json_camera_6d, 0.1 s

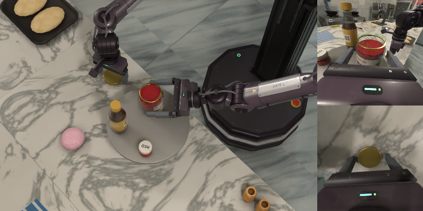R -164 -109 1794, 1 43 90, -89 -40 20, 91. L -20 -23 1597, -97 2 23, 9 -90 43, 102. Camera 1579, -1 -44 -90
{"right": {"position": [-0.164, -0.109, 1.794], "rotation": [-0.451, 0.806, -0.384, -0.893, -0.402, 0.204], "gripper": 0.091}, "left": {"position": [-0.020, -0.023, 1.597], "rotation": [-0.213, -0.441, -0.872, 0.088, -0.897, 0.433], "gripper": 0.102}}

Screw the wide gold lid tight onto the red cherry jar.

{"right": {"position": [-0.164, -0.109, 1.795], "rotation": [-0.452, 0.805, -0.386, -0.892, -0.404, 0.202], "gripper": 0.090}, "left": {"position": [-0.025, -0.022, 1.599], "rotation": [-0.215, -0.441, -0.871, 0.085, -0.897, 0.433], "gripper": 0.102}}
